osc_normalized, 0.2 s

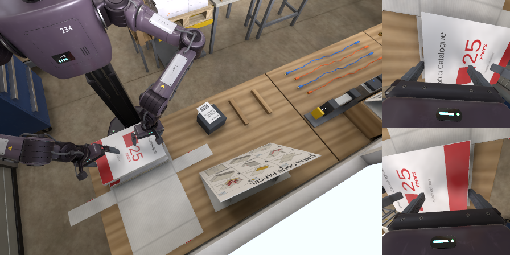R 456 -90 125, 0 30 -95, -1 -95 -30, 110. L 455 108 125, -1 -29 -96, 1 -96 29, 110. Base. Camera 803 160 908, -36 19 -91, 45 89 1

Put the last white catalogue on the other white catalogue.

[0.011, 0.004, -0.054, 0.000, 0.000, 0.000, -1.00, 0.011, 0.004, -0.054, 0.000, 0.000, 0.000, -1.00, 0.000, 0.000, 0.000]
